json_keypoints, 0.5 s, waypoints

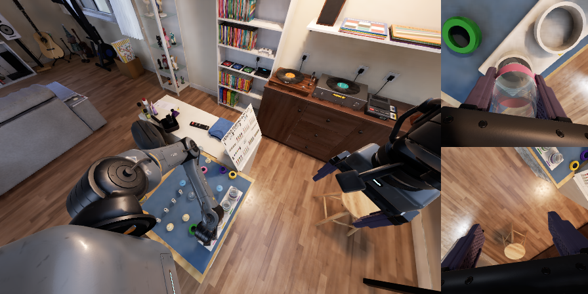R 461 47 1424, 0 0 -100, 0 100 0, 94. L 165 158 844, 1 1 -100, 92 -40 0, 53. Base. Camera 191 66 1738, 25 53 -81, 91 -42 0
{"right": {"points": [460.8, 47.3, 1544.4, 460.8, -9.7, 1424.4, 460.8, 104.3, 1424.3]}, "left": {"points": [164.5, 156.8, 963.9, 198.7, 143.0, 844.0, 131.8, 172.4, 843.8]}, "base": [0.0, 0.0, 0.000]}

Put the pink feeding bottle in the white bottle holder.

{"right": {"points": [460.8, 47.2, 1544.4, 460.8, -9.8, 1424.4, 460.8, 104.2, 1424.3]}, "left": {"points": [163.4, 157.6, 953.3, 193.3, 145.5, 833.4, 134.7, 171.3, 833.3]}, "base": [0.0, -0.2, 0.000]}
